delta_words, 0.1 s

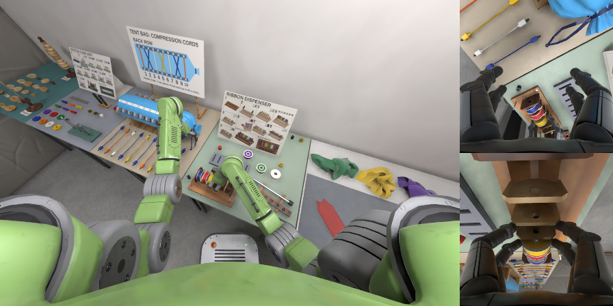R -77 762 315, -35 92 15, -38 0 -92, 51, tips 18 -33 146, 18 33 146, -18 34 146, -18 -34 146. L -243 654 482, -5 100 7, 80 0 60, 110, tips 18 63 147, 18 -63 147, -18 -62 147, -18 63 147. Base. Head 0 57. Camera 823, 0 84 54, 100 0 0

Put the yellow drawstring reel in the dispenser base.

R down 2 away 1 tipaway 0 open 1t500500500i500500500m500489498r500512499 L right 0 open 1i500500500m500500500r500500500 B500500500 E499500
